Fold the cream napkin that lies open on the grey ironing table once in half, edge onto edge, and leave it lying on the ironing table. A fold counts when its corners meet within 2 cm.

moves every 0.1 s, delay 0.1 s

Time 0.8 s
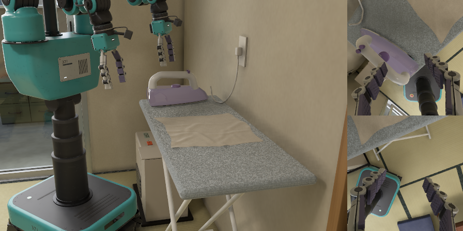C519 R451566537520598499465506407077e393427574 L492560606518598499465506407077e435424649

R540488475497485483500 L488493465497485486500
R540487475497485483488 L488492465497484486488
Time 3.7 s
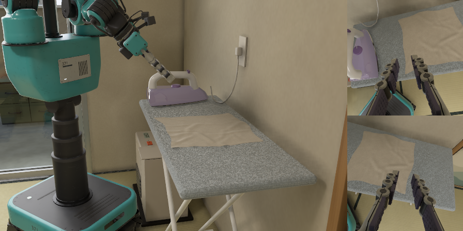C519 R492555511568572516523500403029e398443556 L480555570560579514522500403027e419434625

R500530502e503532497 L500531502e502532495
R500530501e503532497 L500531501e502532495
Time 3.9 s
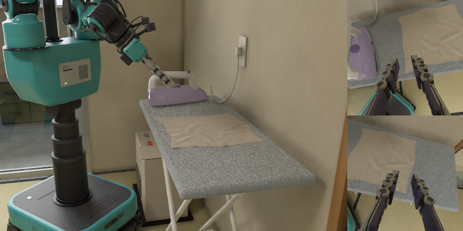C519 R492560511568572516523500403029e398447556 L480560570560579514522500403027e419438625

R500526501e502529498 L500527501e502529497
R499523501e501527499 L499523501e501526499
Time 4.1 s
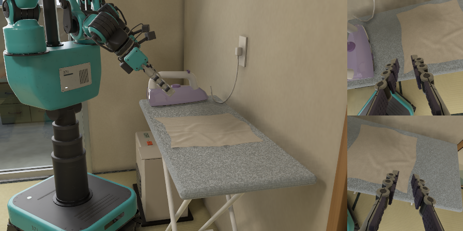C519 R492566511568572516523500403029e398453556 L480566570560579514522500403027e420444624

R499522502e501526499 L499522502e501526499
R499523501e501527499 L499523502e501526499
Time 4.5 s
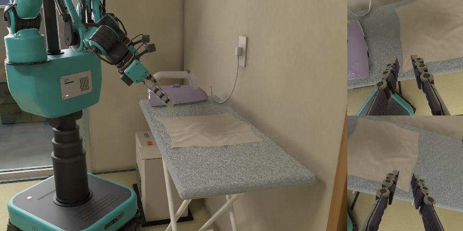C519 R492575511568572516523500403029e398462556 L480575570560579514522500403027e420453624

R500522501e501526499 L500523501e501526499
R500521501e501525500 L500521502e501525499
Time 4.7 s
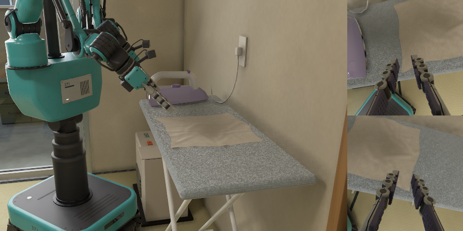C519 R492581511568572516523500403029e398468556 L480581570560579514522500403027e420459624

R500521501e501525499 L500521501e501525499
R500521501e501525499 L500521501e501525499
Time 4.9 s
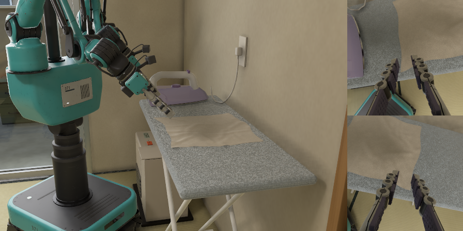C519 R492584511568572516523500403029e398470556 L480584570560579514522500403027e420461624

R499518502e500524501 L499519501e500524501
R499513501e499519502 L499513501e499519503
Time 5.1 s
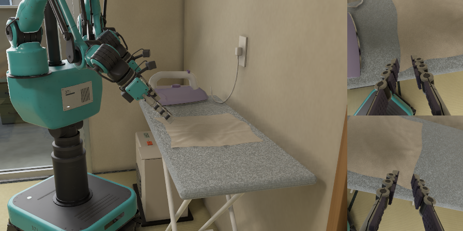C519 R492588511568572516523500403029e398475556 L480588570560579514522500403027e420465624

Le500511502
hold
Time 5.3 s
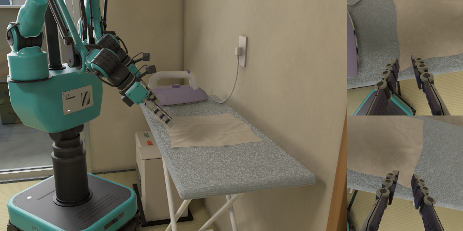C519 R492590511568572516523500403029e398478556 L480590570560579514522500403027e419469625

hold
L500500501
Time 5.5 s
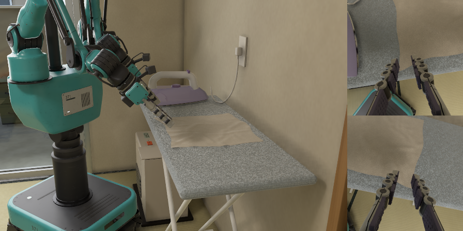C519 R492590511568572516523500403029e397479556 L480590570560579514522500403027e419470626

hold
R500499502
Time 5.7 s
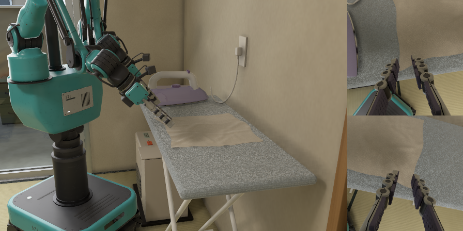C519 R492590511568572516523500403029e397479556 L480590570560579514522500403027e419470625

R501500502500500499500 L500500501500500499500
R504505502501500495500 L503505501501500494500
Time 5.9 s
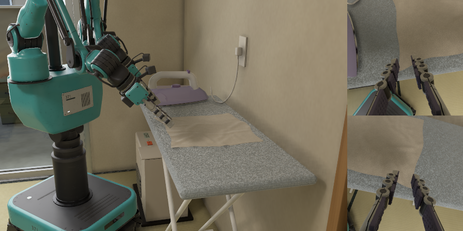C519 R492590511568572516523500403029e397479556 L480590570560579514522500403027e419470625

R507512502502500490500 L506512501502500489500
R508519501503500485500 L509519500504499484500
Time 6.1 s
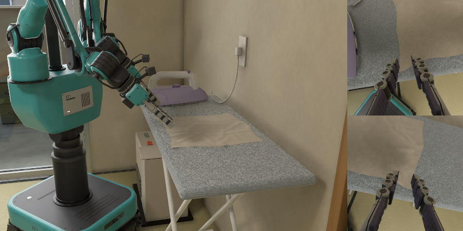C519 R493592511570570516523500403029e398480556 L480591570563576514522500403027e419471624

R509523501504500483500 L508523499505499481500
R507524502505500481500 L507524499505499480500
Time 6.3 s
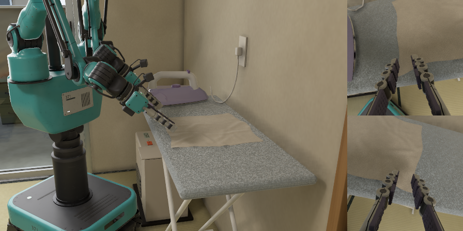C519 R495595511576562518523500403029e400484553 L482595570570569516523500403027e419475619

R505523502505500481500 L504523500505500480500
R502520502504500483500 L502520501504500482500
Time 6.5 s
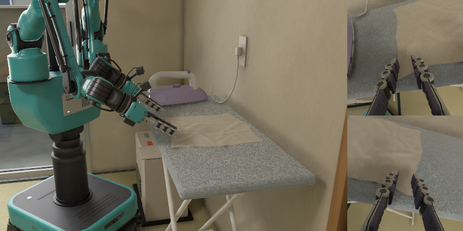C519 R496600511583552519523500403029e402491548 L483600569578559518523500403027e419483612

R500517502503500487500 L500517501503500486500
R500513501502500492500 L499514501502499490500
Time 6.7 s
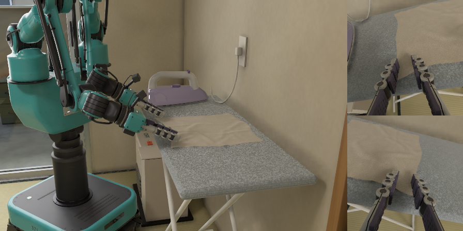C519 R496604512588543520523500403029e403499544 L484604569584550519523500403027e418491606

R499510501501500495500 L500511501
R500506502 L500507500501500498500
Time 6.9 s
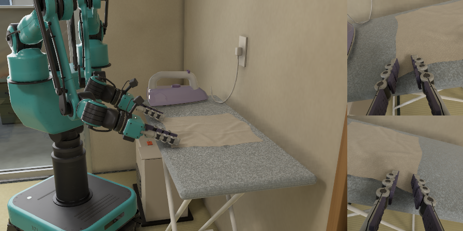C519 R496606511590538521522500403029e404504542 L484606569587545521523500403027e418497603

R499503503500500499493 L500503499500500499494
R500502503 L501503498
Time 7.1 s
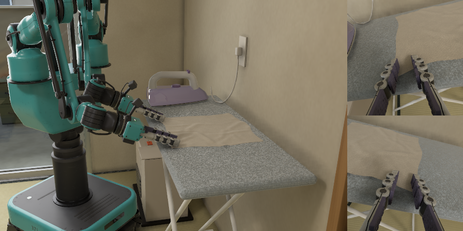C519 R496607512591537521522500403029e404506541 L484607569588543521523500403027e418500601

R500502504500499501490 L502503497500500501490
R501502504500499502490 L502503497500500502490
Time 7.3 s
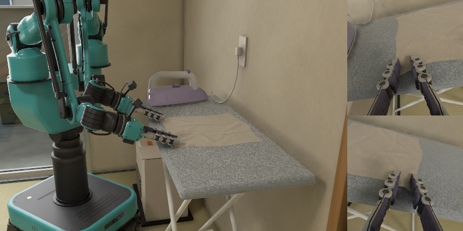C519 R496607512591536521522500403020e405507541 L484607569588542521523500403019e418501601

R501502504500500502490 L502503497500500502491
R501502504 L502503498
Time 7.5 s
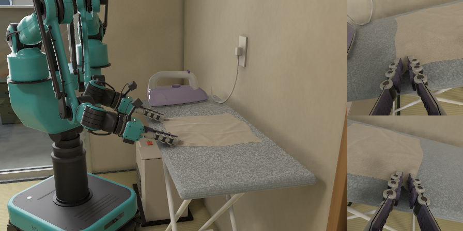C519 R496607513591536521523500403010e405507541 L484607568588542521523500403010e418501601

R500502505500500501495 L502503498499500501495
R501502505500499501495 L502503498
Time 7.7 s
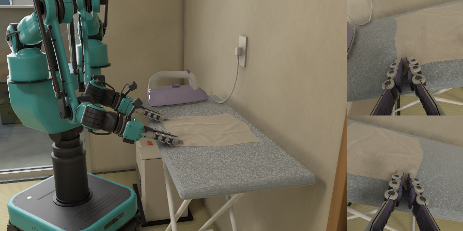C519 R496607513591536520522500402006e405507541 L484607568588542521524500403005e418501601

hold
hold
